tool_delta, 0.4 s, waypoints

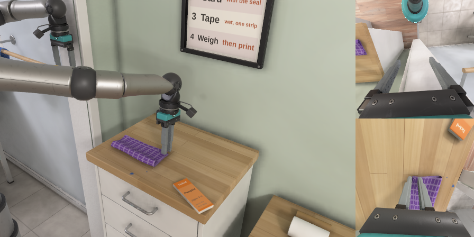R -23 573 832, -5 99 -13, -57 -14 -81, 16. L -424 397 1099, 0 100 0, -82 0 58, 80. Camera 1617, 1 48 88, 100 -3 0

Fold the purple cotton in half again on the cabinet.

R499501504500500500513 L500500500
